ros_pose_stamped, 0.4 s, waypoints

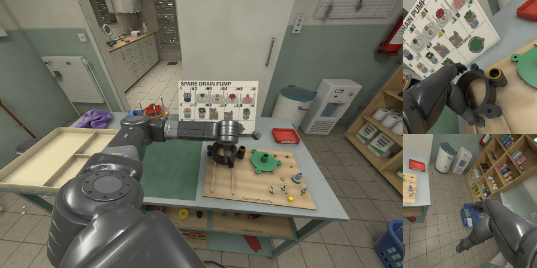R 377 -333 448, 0 0 -100, 100 0 0, 96, tips 15 -12 123, 21 106 124, 4 106 125, -13 107 122, -28 104 102. L 466 322 62, 2 2 -100, -75 -67 -3, 96, tips 15 25 115, 21 -119 116, 4 -120 117, -13 -120 114, -28 -113 96. Base. Head 45 40. Camera 63 60 565, 52 54 -66, 71 -71 -2
right_pose: {position: {x: 0.3766, y: -0.3333, z: 0.4482}, orientation: {x: -0.707, y: -0.707, z: -0.001, w: 0.000}}
right_gripper: {position: 0.0960}
right_thumb: {thumb_x: 0.0149, thumb_y: -0.0119, thumb_z: 0.1231}
right_index: {index_x: 0.0211, index_y: 0.1056, index_z: 0.1242}
right_middle: {middle_x: 0.0039, middle_y: 0.1063, middle_z: 0.1253}
right_ring: {ring_x: -0.0125, ring_y: 0.1067, ring_z: 0.1216}
right_little: {little_x: -0.0282, little_y: 0.1044, little_z: 0.1022}
left_pose: {position: {x: 0.4663, y: 0.3218, z: 0.0617}, orientation: {x: -0.913, y: 0.408, z: -0.005, w: 0.012}}
left_gripper: {position: 0.0960}
left_thumb: {thumb_x: 0.0153, thumb_y: 0.0251, thumb_z: 0.1151}
left_index: {index_x: 0.0209, index_y: -0.1189, index_z: 0.1161}
left_middle: {middle_x: 0.0041, middle_y: -0.1196, middle_z: 0.1173}
left_ring: {ring_x: -0.0128, ring_y: -0.1205, ring_z: 0.1135}
left_little: {little_x: -0.0276, little_y: -0.1133, little_z: 0.0956}
base: {forward: 0.0000, left: 0.0000, turn_left: 0.000}
head: {pan: 0.787, tilt: 0.699}

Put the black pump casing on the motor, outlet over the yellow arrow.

right_pose: {position: {x: 0.3765, y: -0.3333, z: 0.4481}, orientation: {x: -0.707, y: -0.707, z: -0.001, w: 0.000}}
left_pose: {position: {x: 0.4678, y: 0.3210, z: 0.0614}, orientation: {x: -0.913, y: 0.409, z: -0.005, w: 0.012}}
left_thumb: {thumb_x: 0.0152, thumb_y: 0.0134, thumb_z: 0.1227}
left_index: {index_x: 0.0208, index_y: -0.1030, index_z: 0.1254}
left_middle: {middle_x: 0.0041, middle_y: -0.1027, middle_z: 0.1256}
left_ring: {ring_x: -0.0127, ring_y: -0.1022, ring_z: 0.1218}
left_little: {little_x: -0.0278, little_y: -0.0941, little_z: 0.1077}
